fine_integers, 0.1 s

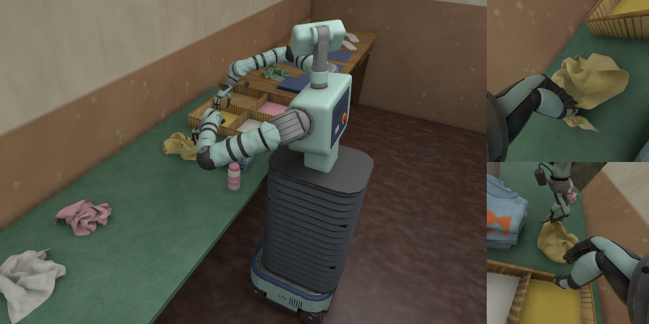R 540 -136 174, 0 0 -100, 45 89 0, 35, tips 13 16 104, 18 63 105, 4 63 105. L 545 86 80, 0 0 -100, -100 8 0, 0, tips 12 -31 105, 18 -40 105, 3 -38 105. Base. Camera -280 1219 1016, 37 -71 -60, -88 -47 2
54031,-13632,17433,-7330,-30500,-34,3484,1279,1566,10425,1764,6320,10549,385,6300,10518,54548,8605,7978,21275,-23085,2,0,1204,-3114,10493,1771,-3971,10470,340,-3811,10510,0,0,0

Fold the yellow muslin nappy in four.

54040,-13642,17425,-7332,-30499,-36,3514,1292,1532,10429,1762,6384,10566,384,6293,10522,54918,8434,8718,21171,-23174,-12,45,1686,-6185,8928,1505,-2010,9343,478,-2878,9920,0,-1,0
